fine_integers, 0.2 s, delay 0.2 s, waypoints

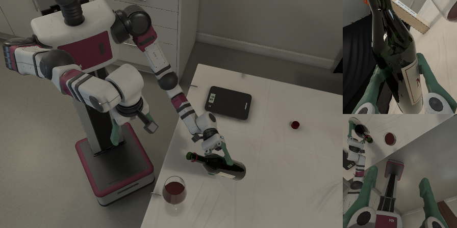R 529 3 561, 0 0 -100, 0 -100 0, 100. L 614 287 217, 95 -31 0, -22 -66 -72, 74. Camera 990 -131 1317, -50 28 -82, 47 88 1
52897,290,56128,31402,16,-7,10000,61409,28668,21721,-17020,10634,-19591,7388

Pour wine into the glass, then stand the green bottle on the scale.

52893,319,56154,31416,13,3,10000,64007,27912,22092,-15473,11790,-18296,6000
